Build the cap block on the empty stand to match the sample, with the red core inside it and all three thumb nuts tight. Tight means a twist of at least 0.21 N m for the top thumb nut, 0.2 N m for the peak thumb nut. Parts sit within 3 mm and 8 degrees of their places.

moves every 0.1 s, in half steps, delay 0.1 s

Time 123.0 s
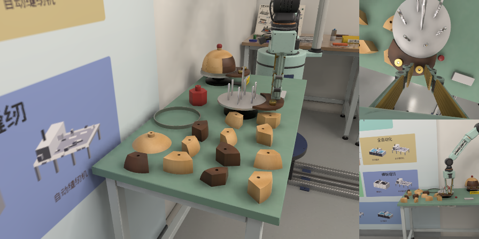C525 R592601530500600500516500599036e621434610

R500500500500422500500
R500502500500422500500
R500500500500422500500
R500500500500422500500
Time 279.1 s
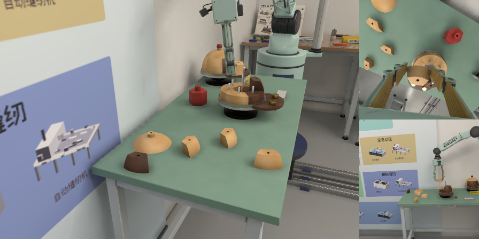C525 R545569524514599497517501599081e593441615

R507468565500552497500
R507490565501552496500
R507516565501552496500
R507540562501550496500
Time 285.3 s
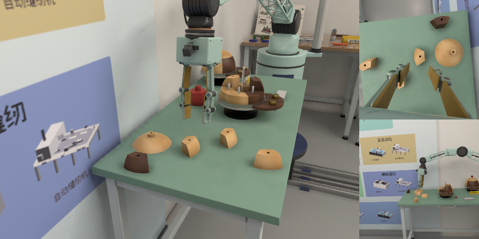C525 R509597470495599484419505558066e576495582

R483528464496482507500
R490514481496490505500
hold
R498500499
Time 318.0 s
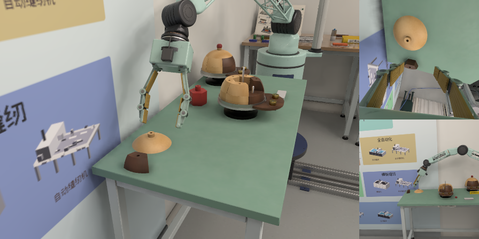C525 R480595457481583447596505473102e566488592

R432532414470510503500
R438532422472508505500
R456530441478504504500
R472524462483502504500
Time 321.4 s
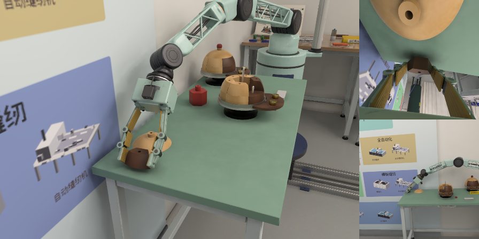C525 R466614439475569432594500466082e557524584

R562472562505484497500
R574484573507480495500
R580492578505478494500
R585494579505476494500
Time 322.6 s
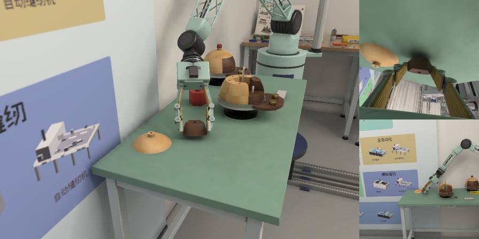C525 R510614483501569428600502503082e564471606

hold
R500500500501498498500
hold
hold
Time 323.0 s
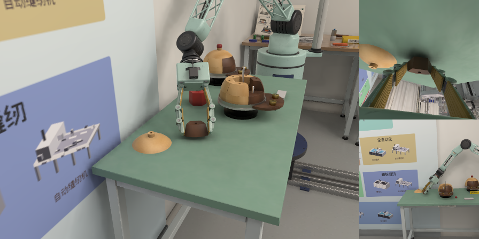C525 R511615483503570428600500504082e564472606

R501504498
R501508498
R501512498
R500510500
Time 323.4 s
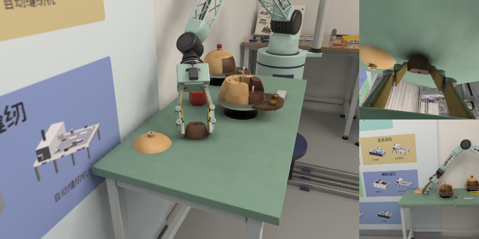C525 R511616483503570428600500504082e563473605

R500508500
R500506500
hold
hold
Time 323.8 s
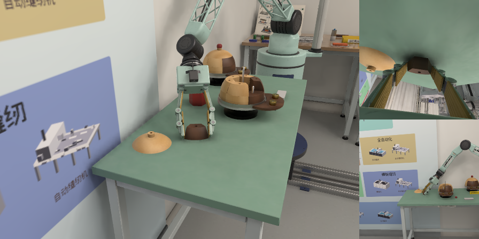C525 R511618483503569428600500504082e563474605

hold
R500500500500500500510
R502500501500500500508
hold
R500500500
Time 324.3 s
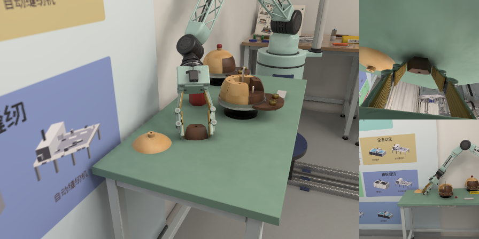C525 R511618483503569428600500504090e563474605

R500494500
R500480500502498504500
R500466500505492510500
R502458501512482516500
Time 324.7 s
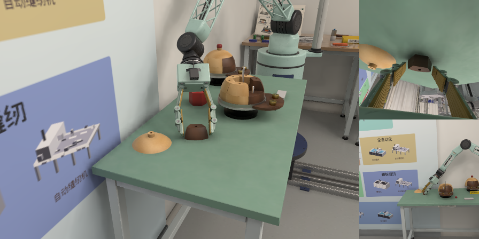C525 R511615483503570429600502506090e564473605

R500458500518476521500
R499462502520472526500
R499470502520470526500
R499470502520466526500
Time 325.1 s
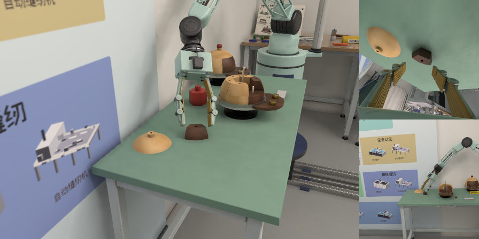C525 R511607483503579438595517526090e568467606

R500472500523464525476
R499482502526464525500
R499490502524462524500
R499498502523460523500
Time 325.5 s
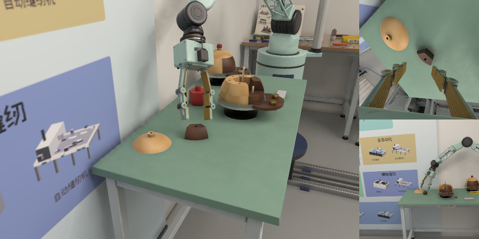C525 R511601484502588453580527554081e572466604

R500498500523460520500
R500498500524458518500
R499500502525458517500
R499500502525458514500
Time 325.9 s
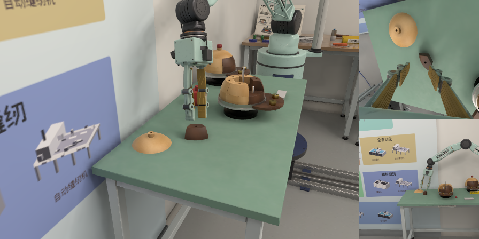C525 R511600484502595469553525581066e573472598

R502500501524456513500
R502500501525456511500
R502500501525456508500
R500506500523458504500
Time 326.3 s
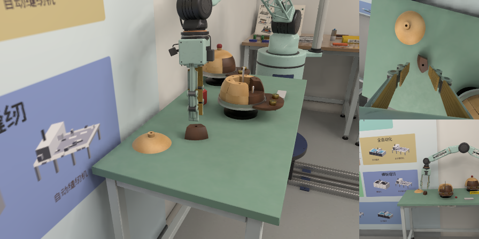C525 R511600485500599487522513597066e574482591

R500512500520466504500
R502514501514478502500
R502512501508488499500
R500508500503494500500
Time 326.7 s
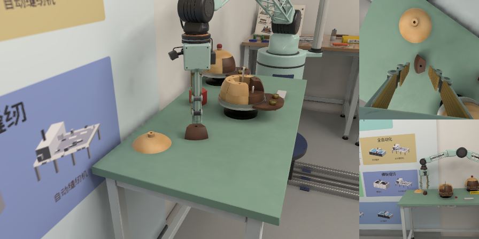C525 R511601485500600499499501600066e574494583

R501504498
hold
hold
hold
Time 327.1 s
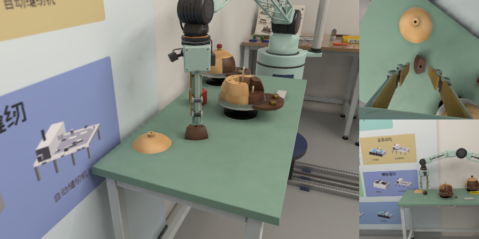C525 R510602485500600500498500600066e574496583

R500514500
R500528500
R500540500
R500540500
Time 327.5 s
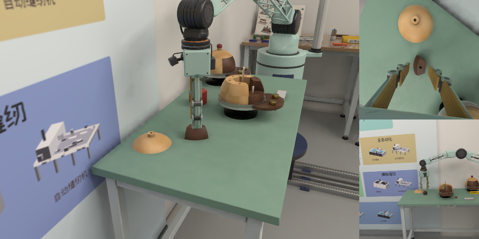C525 R511606485500600500498500600066e573498582

R500540500
R500538500
R500530500
R500522500
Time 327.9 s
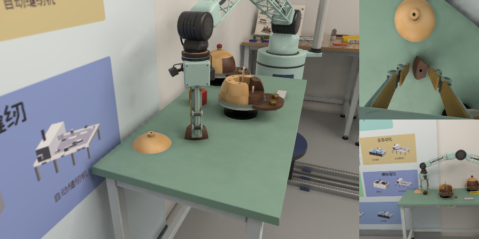C525 R510615485500600500498500600066e573501581

R500512500
R500506500
hold
hold
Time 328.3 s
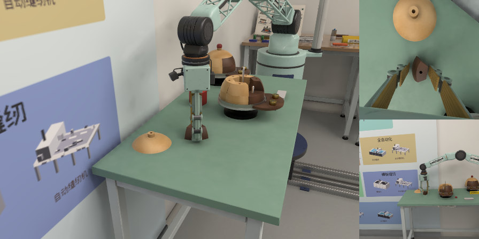C525 R511618485500600500498500600066e572502581

hold
R500500500500498500460
R500500500500498500460
R500500500500500500460
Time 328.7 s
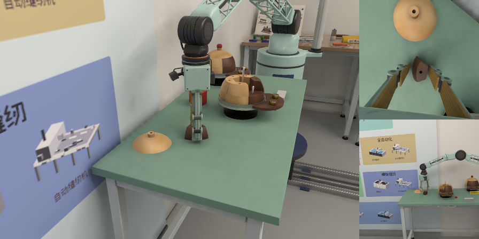C525 R511617485500600500497500600061e572502581

R500500500500502500460
R500500500500500500490
R500500500500500500490
R500500500500500500490
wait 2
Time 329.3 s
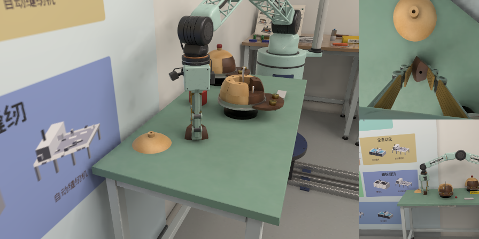C525 R511617485500600500497500600047e572502581

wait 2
R503486500
R509468505500498500500
R525444517502492501500
R543430530502488501500
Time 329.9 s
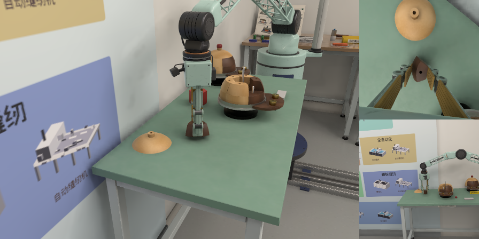C525 R512613486500600499496501600047e573499582

R561424540501484498500
R567428545501480498500
R570430548504478498500
R570428548505478497500
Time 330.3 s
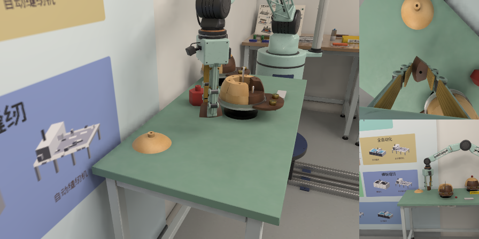C525 R525598494498600498482502598047e582475590

R571430546504480495500
R573432548504480495500
R574434549505478497500
R574444549505478497500
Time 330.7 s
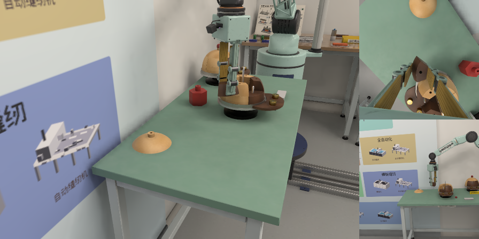C525 R541582505499600498466502594047e594454600

R579462553505476497500
R582482555504476495500
R581502553503476497500
R574512549503478497500
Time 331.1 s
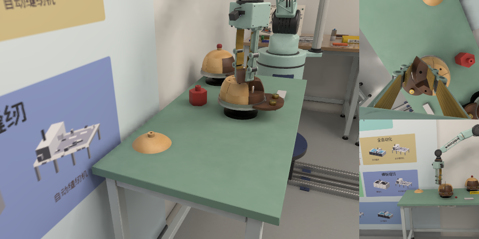C525 R558576517499600498450501587047e605438611

R550516533504484498500
R527516518504492495500
R512512505504498495500
hold
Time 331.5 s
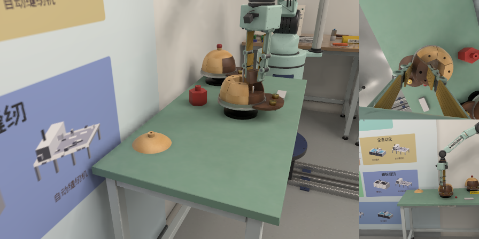C525 R568579523500600499442500581047e612432615

hold
hold
hold
R500502500
R498506499
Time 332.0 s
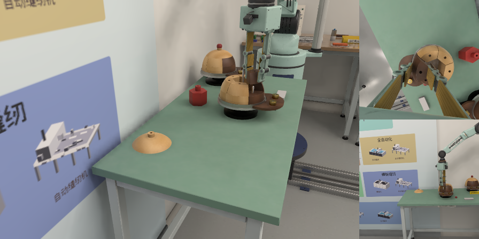C525 R568579523500600500442500581047e611433614

R498510499
R500510500
R500510500
R500510500
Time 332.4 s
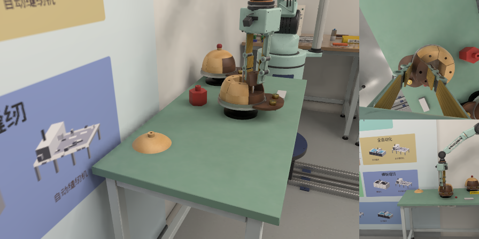C525 R568581523500600500442500581047e611434614

R500512500
R500510500
R500510500
R500510500
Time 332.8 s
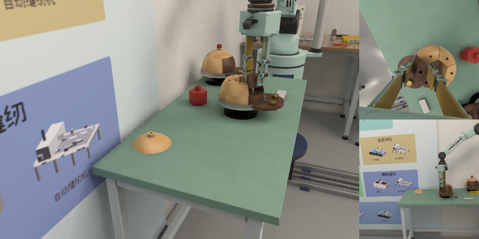C525 R568584523500600500442500581047e610435613

R500512500
R500512500
R500510500
R500510500
